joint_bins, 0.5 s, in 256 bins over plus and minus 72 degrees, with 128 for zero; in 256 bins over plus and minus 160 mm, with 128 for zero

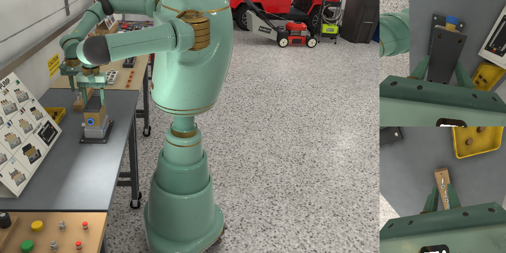R joints 92 38 -118 91 -112 73 -44, 475 -227 958, 0 0 -100, 98 -21 0, 22. L joints 88 14 -106 100 -124 88 -40, 389 16 995, 0 0 -100, 98 -21 0, 58. Torso joints 442. Base. Camera 331 1276 1567, -24 -84 -49, -97 25 4

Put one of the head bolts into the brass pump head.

126 126 127 126 127 128 130 50 130 129 129 130 129 130 128 178 128 128 128 128
